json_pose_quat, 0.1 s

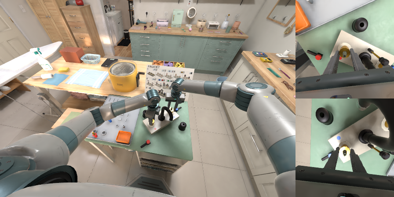R 661 -86 83, 0 0 -100, -7 100 0, 39. L 532 53 82, 0 -1 -100, 97 -23 0, 39. Base. Head 10 48. Camera 134 13 777, 66 12 -75, 17 -98 0
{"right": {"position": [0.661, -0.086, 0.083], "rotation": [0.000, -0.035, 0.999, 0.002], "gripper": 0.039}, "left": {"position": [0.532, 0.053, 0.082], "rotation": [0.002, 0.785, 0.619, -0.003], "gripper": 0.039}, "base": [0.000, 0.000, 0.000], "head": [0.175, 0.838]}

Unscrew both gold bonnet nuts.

{"right": {"position": [0.662, -0.086, 0.082], "rotation": [0.000, 0.070, 0.998, 0.002], "gripper": 0.054}, "left": {"position": [0.533, 0.055, 0.081], "rotation": [-0.001, 0.791, 0.612, 0.003], "gripper": 0.054}}
